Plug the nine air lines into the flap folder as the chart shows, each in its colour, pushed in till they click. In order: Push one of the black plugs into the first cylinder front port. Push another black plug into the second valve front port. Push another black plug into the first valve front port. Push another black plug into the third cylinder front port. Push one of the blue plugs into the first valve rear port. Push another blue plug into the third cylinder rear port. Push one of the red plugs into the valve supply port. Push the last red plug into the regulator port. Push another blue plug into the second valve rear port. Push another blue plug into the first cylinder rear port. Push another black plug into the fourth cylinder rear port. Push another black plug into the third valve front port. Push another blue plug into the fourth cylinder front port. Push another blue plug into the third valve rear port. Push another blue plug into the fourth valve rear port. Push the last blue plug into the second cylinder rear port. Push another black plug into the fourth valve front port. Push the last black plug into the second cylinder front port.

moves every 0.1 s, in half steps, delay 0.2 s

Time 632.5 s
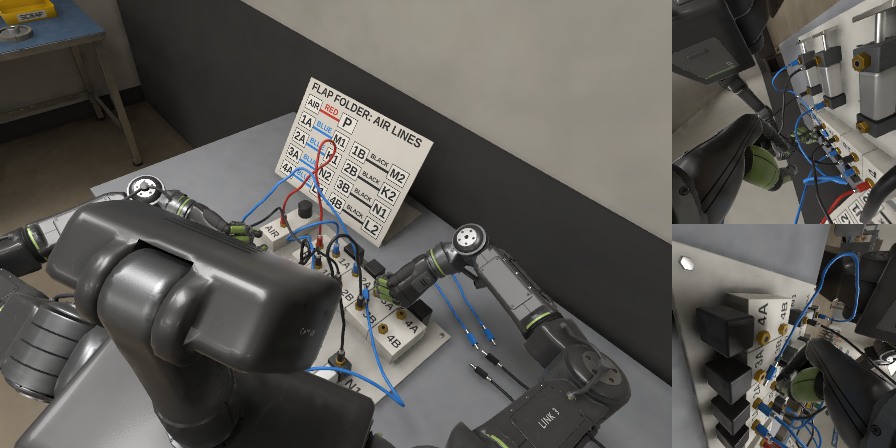C546 R531685386439560552454526415000t512544624i517551625m507545563r490543556l478542551e591640313 L468659392587534536462499592011t515472624i515434625m506457574r490460566l479461560e361643351

R502504499
hold
R501500497
hold
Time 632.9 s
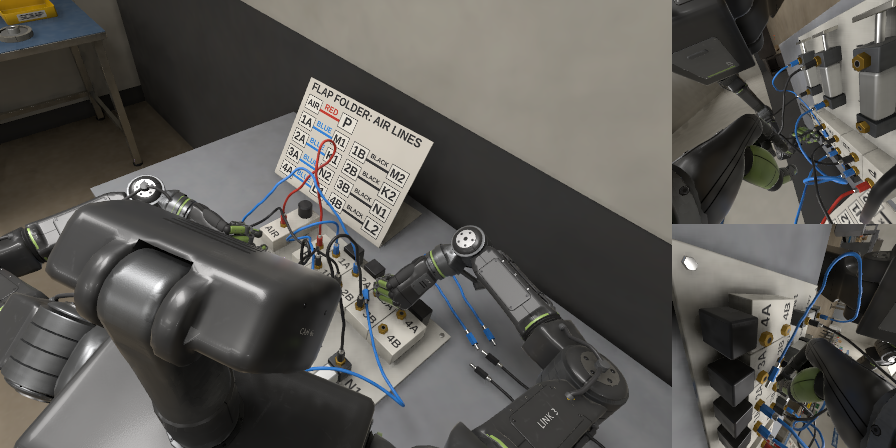C546 R531686386439560552454526415000t512544624i517551625m507545563r490543556l478542551e591640313 L468659392587534536462499592011t515472624i515434625m506457574r490460566l479461560e361643351

hold
R508486494
R520472486t506526487i505475486m500500501r500500501l500500501
R538462472t505509495i502490495m500499505r500500503
R555458457t504496500i500503500m500499509r500498508l501497506e532474455
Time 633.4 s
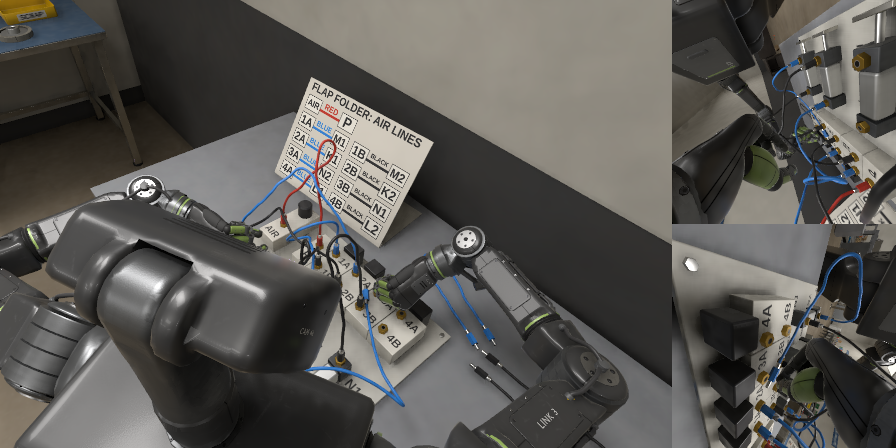C546 R532686386439560552454526415000t512544624i517551625m507545563r490543556l478542551e591640313 L468659392587534536462499592011t515472624i515434625m506457574r490460566l479461560e361643351

R565456449t503489501i499509500m500501508r500499506l501498505
R566456448t502492501i499507500m500500506l500499503
R565456449t501492500i499507500m500500504r500500502l500500502
R559458451t500496500m500499501r500500502
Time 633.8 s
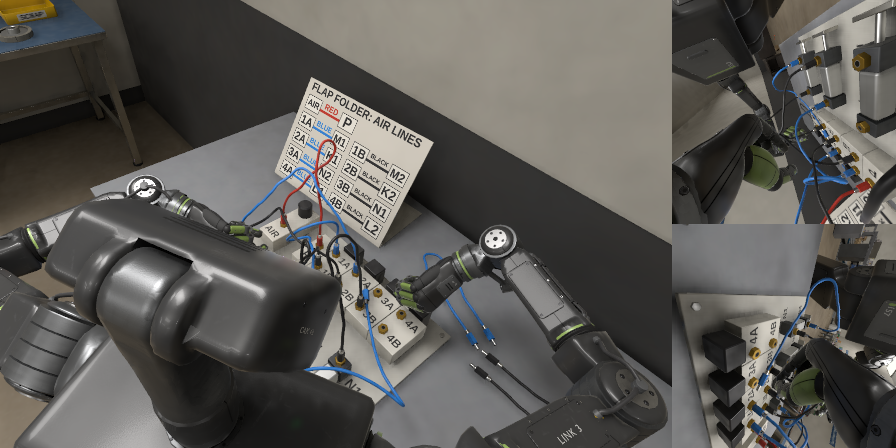C546 R542677378439560552454527415000t515540624i517554625m507544571r490541562l479539556e598635303 L468659392587534536462499592011t515472624i515434625m506457574r490460566l479461560e361643351

R536474468m500500501
Rr500500502l500500502
Rr500499501
Rr500499501
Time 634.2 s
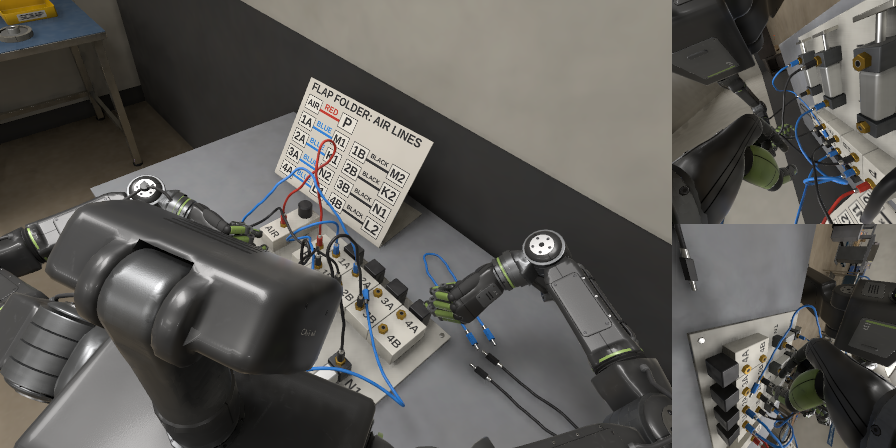C546 R555669369439559552454527415005t515532624i516561625m507544574r490541565l479539558e602632293 L468659392587534536462499592011t515472624i515434625m506457574r490460566l479461560e361643351

hold
hold
R501498497
R502500499499502498500
R504504500498506496500
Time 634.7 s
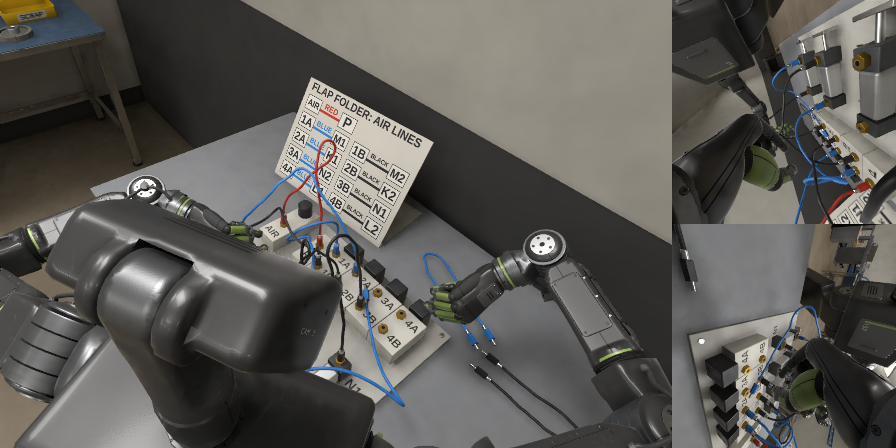C546 R554669369438560552454526415006t515532624i516561625m507544574r490540566l479540559e602632293 L468659392587534536462499592011t515472624i515434625m506457574r490460566l479461560e361643351

R505506502498508495500
R509510505496512491500
R512514508495516489500
R515516509494520487500
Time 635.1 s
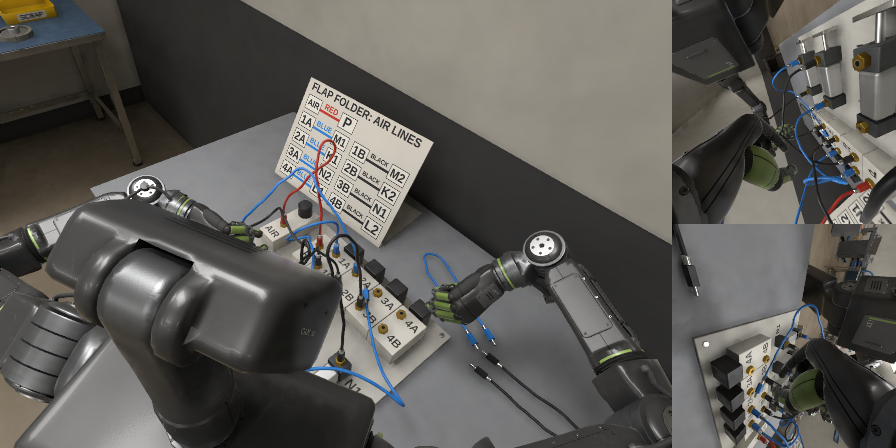C546 R556671370443563553451526417006t515532624i516561625m507544574r490540566l479540559e602632293 L468659392587534536462499592011t515472624i515434625m506457574r490460566l479461560e361643351

R518518510492524486500
R521518512493528485500
R524520513493530484500
R527520516494534483500
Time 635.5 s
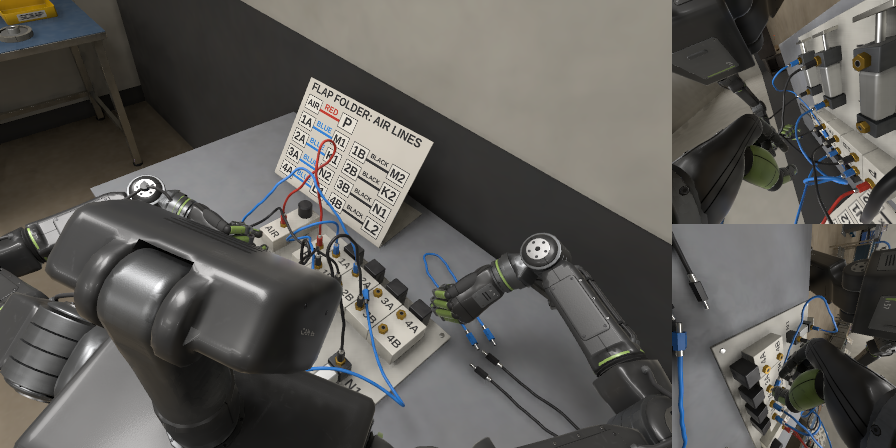C546 R560676372459570558441527424006t515532624i516561625m507544574r490540566l479540559e603631292 L468659392587534536462499592011t515472624i515434625m506457574r490460566l479461560e361643351

R528518518494538483500e500506496
R531518519497542484500
R534516522500544485500
R537512523501546487500
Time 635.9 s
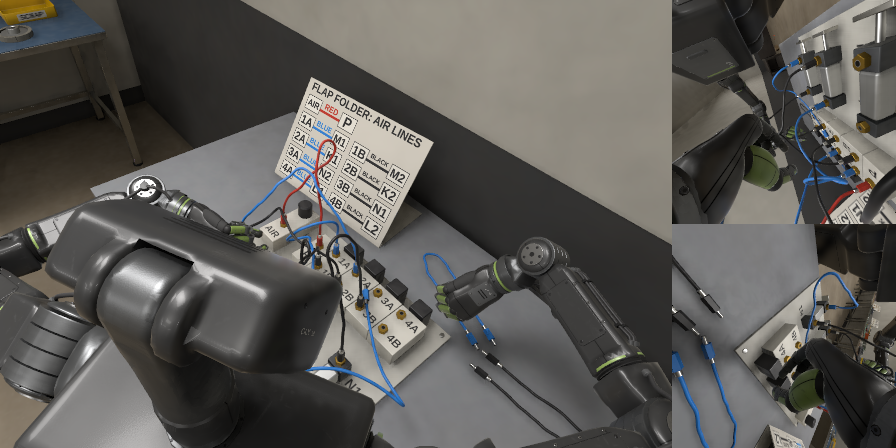C546 R567680377484577562426533441006t515532624i516561625m507544574r490540566l479540559e603631291 L468659392587534536462499592011t515472624i515434625m506457574r490460566l479461560e361643351

R535508524503550488500e501506493
R535504524508552490500
R536500526512552492500
R532492527515550495500
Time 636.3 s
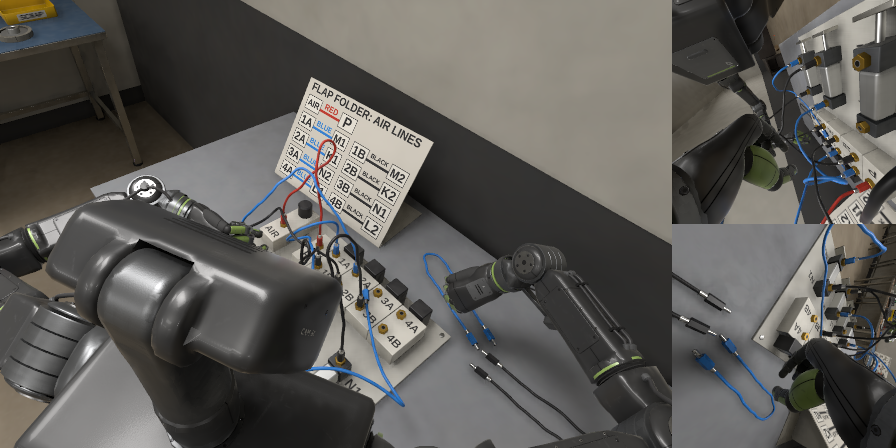C546 R576684382515576563414541471006t515532624i516561625m507544574r490540566l479540559e603632290 L468659392587534536462499592011t515472624i515434625m506457574r490460566l479461560e361643351

R528488529520550500500
R525482530524548505500
R518476531526544510500
R511472530531542515500
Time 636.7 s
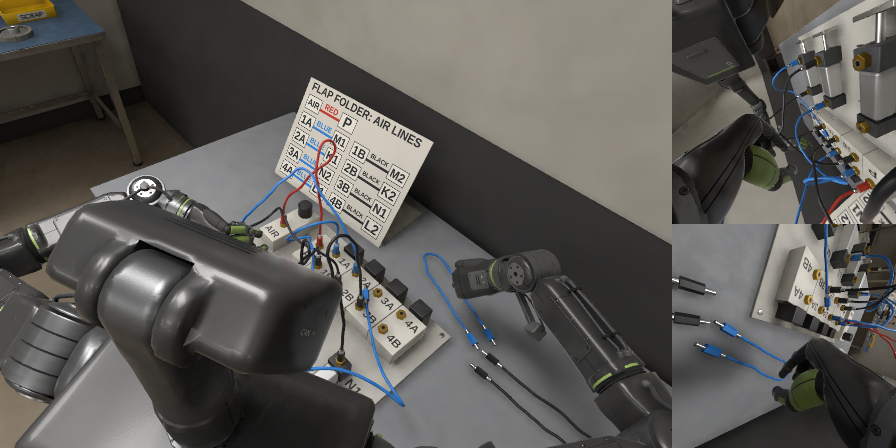C546 R584682389541568561411544511006t515532624i516561625m507544574r490540566l479540559e604632288 L468659392587534536462499592011t515472624i515434625m506457574r490460566l479461560e361643351

R506466528534538517500
R496462526534532522500e501500488
R489456525536524526500
R483450525538518527500e502500490
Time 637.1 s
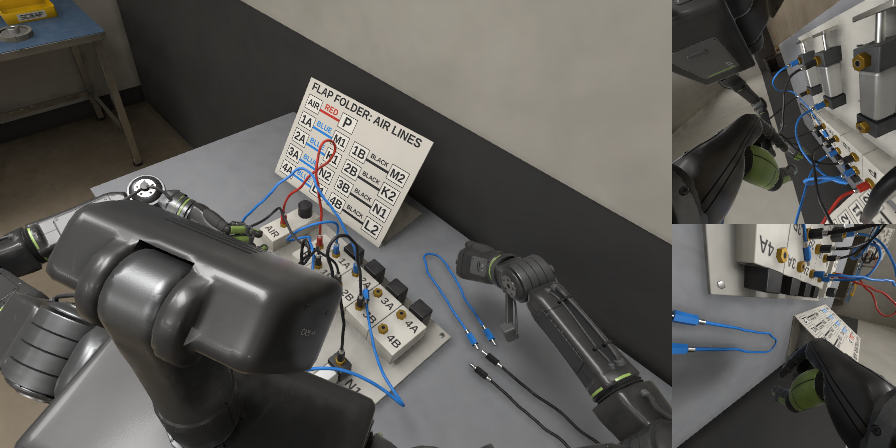C546 R587675396552559562415527546006t515532624i516561625m507544574r490540566l479540559e604634286 L468659392587534536462499592011t515472624i515434625m506457574r490460566l479461560e361643351

R478444523539510524500e503498492
R473432523542502520500e502498495
R464430518541494517500e500500496
R456434509536486517500e500500496
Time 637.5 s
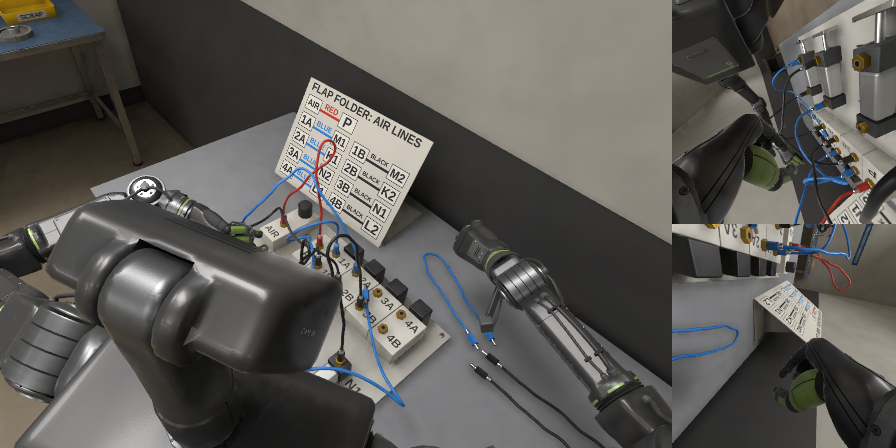C546 R583663402549550572419496558006t515532624i516561625m507544574r490540566l479540559e604634284 L468659392587534536462499592011t515472624i515434625m506457574r490460566l479461560e361643351

R445440501532480516500e500500496
R439450492524476515500
R434458486518472511500e501502497
R433468478513468509500
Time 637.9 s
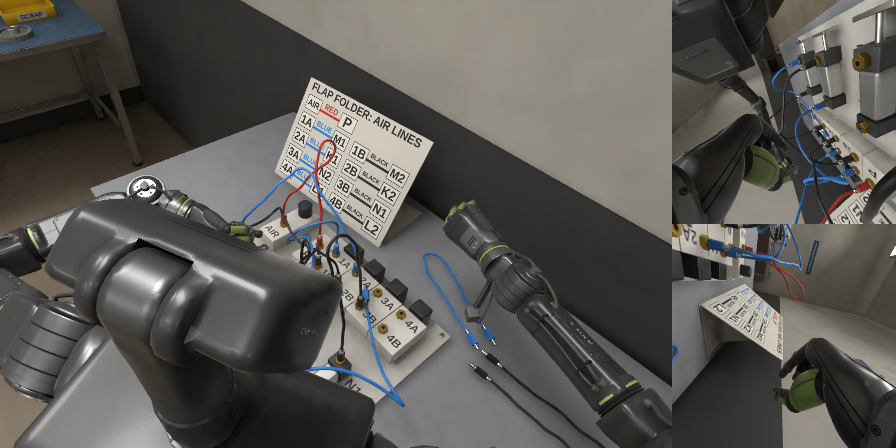C546 R571649405534535587415472544006t515532624i516561625m507544574r490540566l479540559e604633283 L468659392587534536462499592011t515472624i515434625m506457574r490460566l479461560e361643351

R432480471506466508500
R434492466500466504500e500498496
R437504463496468500500
R436518456488466499500e500504496
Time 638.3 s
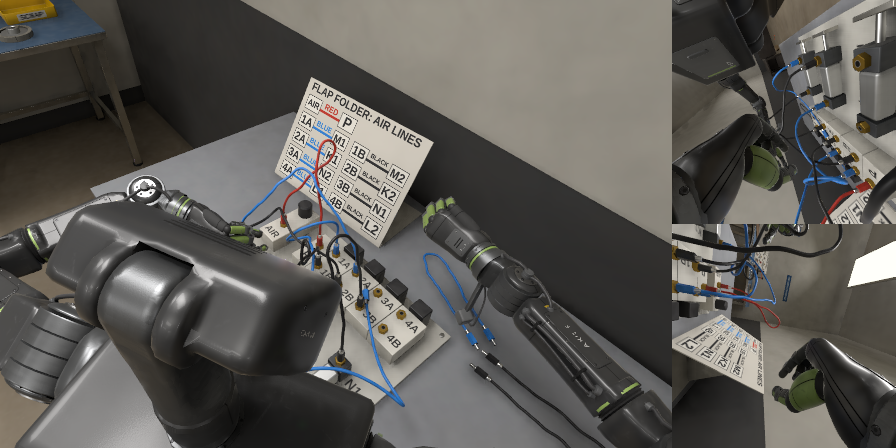C546 R556643400510529595409463521006t515532624i516561625m507544574r490540566l479540559e605633282 L468659392587534536462499592011t515472624i515434625m506457574r490460566l479461560e361643351

R448526458483472497500e500506496
R461530458481476493500e499502498
R470532459478480490500e501498497
R479538463477486488500e501498497
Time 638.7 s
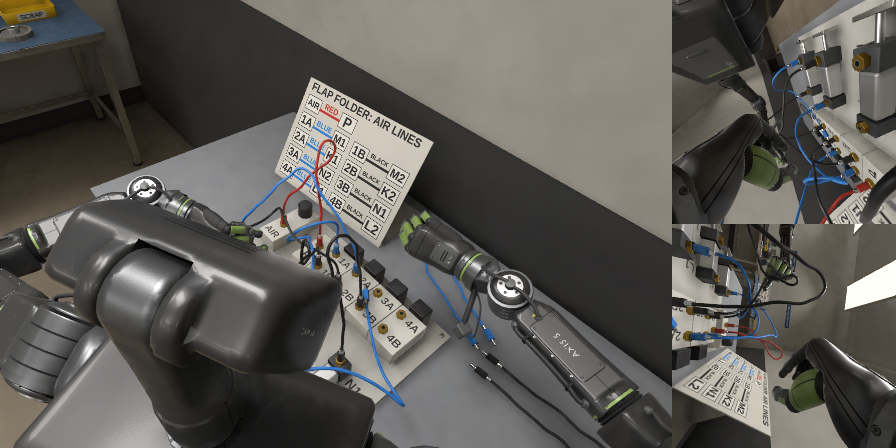C546 R542649391488540591406467502006t515532624i516561625m507544574r490540566l479540559e605633280 L468659392587534536462499592011t515472624i515434625m506457574r490460566l479461560e361643351

R487538466476490487500e500500500
R494538468476492487500
R500538471478496486500e501500497
R506534475480500485500e499502498
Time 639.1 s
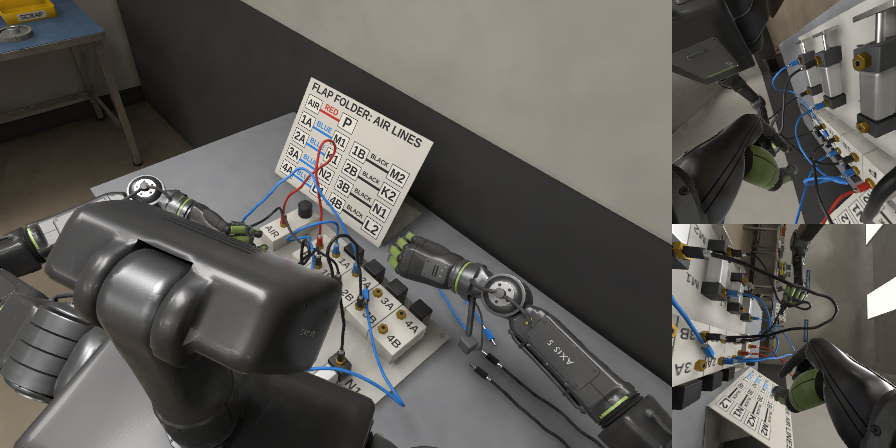C546 R539657384485554583403475499006t515532624i516561625m507544574r490540566l479540559e605633280 L468659392587534536462499592011t515472624i515434625m506457574r490460566l479461560e361643351

R510532478481504487500
R513528481483506486500e501498497
R515524484485506487500
R516522486486508489500e499502498
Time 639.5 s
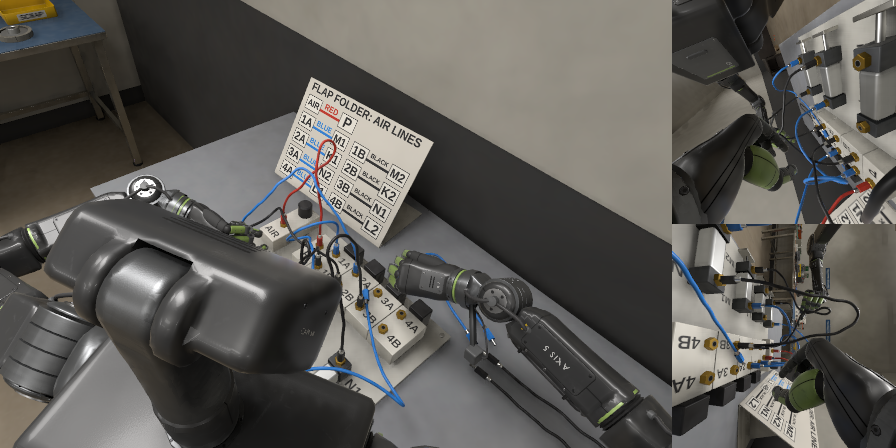C546 R541666379492567574401486503006t515532624i516561625m507544574r490540566l479540559e605633279 L468659392587534536462499592011t515472624i515434625m506457574r490460566l479461560e361643351

R517516488489508490500
R513514490491506491500
R511512491492506493500
R510508493495506494500
